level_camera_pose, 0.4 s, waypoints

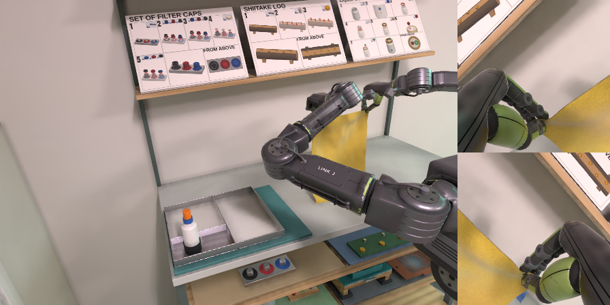R 498 347 1092, -13 88 45, -48 -45 75, 0, tips 15 36 124, 24 46 124, 7 48 126, -10 43 56, -22 42 51. L 294 347 1027, -15 88 46, 20 48 -85, 0, tips 15 -37 124, 25 -47 125, 6 -46 124, -10 -43 56, -22 -42 51. Base. Camera 699, -4 41 91, 100 9 0
R624587523487588545452455575000t500500500i500500500m500500500r500500500l500500500 L574587507485588546520548415000t500500500i500500500m500500500r500500500l500500500 B500500500

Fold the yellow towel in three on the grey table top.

R621590533487589543452456576000t504534483i494485492m497483489r499500500l501499501 L570590517486589543520546413000t505464482i493515492m498514491r499500500l501501500
